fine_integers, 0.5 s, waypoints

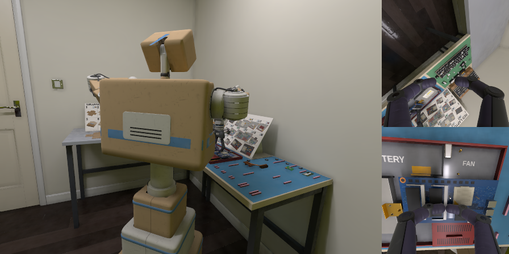R 483 -161 31, -4 -5 -100, -71 -70 6, 0, tips 0 -8 131, 0 8 131. L 491 316 213, 62 -17 -77, 77 31 56, 32, tips 0 25 130, 0 -24 130. Base. Camera -626 -338 400, 93 32 -19, 33 -94 4
48284,-16135,3100,28439,-11934,-290,0,0,-827,13072,0,827,13131,49111,31557,21256,15060,19618,3457,3210,0,2471,13025,0,-2399,13048,0,0,0

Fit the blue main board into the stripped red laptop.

48270,-15996,2816,28378,-11917,-114,0,0,379,12171,0,-1268,11534,49128,31576,21240,15068,19620,3468,3216,0,2511,13028,0,-2435,13092,-3,-12,5
